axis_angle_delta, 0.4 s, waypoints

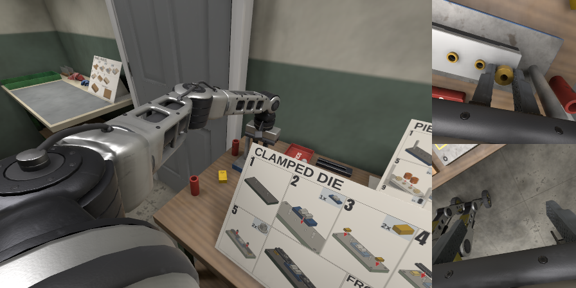R 305 -461 369, 0 0 -100, 0 -100 0, 110. L 566 406 78, 0 0 -100, -27 96 0, 24. Base. Head 52 36. Camera 94 69 522, 50 64 -58, 79 -62 0

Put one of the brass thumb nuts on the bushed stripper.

right position: 0.1 0.1 0.0
left position: 0.1 0.0 -0.1; rotation: -0.32 -0.12 0.94 0.1; gripper: 3.9
head: -0.9 -0.2
